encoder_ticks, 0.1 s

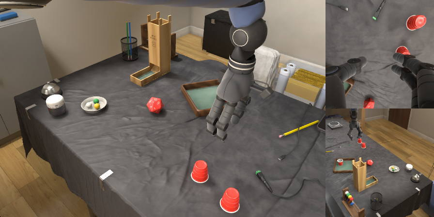R joints 100 59 -118 61 -75 15 -88, 807 -758 140, 0 4 -100, -100 -1 0, 58, tips 0 -41 176, 15 39 178, -15 39 178. Torso joints 699. Camera 275 -1026 623, 58 56 -60, 69 -72 -1
3181,2719,711,2745,1197,2220,1050,58,0,-41,176,15,39,178,-15,39,178,699

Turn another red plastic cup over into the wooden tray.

3157,2756,727,2696,1193,2301,1012,58,0,-40,176,15,39,178,-15,39,178,699
